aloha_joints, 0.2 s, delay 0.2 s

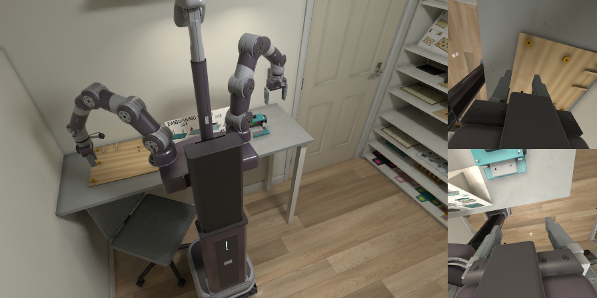R joints 59 7 8 114 0 52 -59, 229 -469 329, 0 0 -100, 0 -100 0, 94. L joints 52 34 27 80 1 39 36, 331 535 153, 0 -1 -100, 100 -1 0, 46. Torso joints 906. Base. Camera -910 203 1094, 73 -23 -65, -34 -94 -5
[0.912, 0.601, 0.466, 1.401, 0.013, 0.686, 0.635, 0.49, 1.030, 0.119, 0.133, 1.985, -0.002, 0.901, -1.030, 1.00, 0.906, 0.000, 0.000, 0.000]

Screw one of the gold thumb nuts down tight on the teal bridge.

[0.959, 0.865, 0.406, 1.162, 0.008, 0.711, 0.590, 0.49, 1.029, 0.119, 0.133, 1.985, -0.003, 0.900, -1.028, 1.00, 0.906, 0.000, 0.000, 0.000]
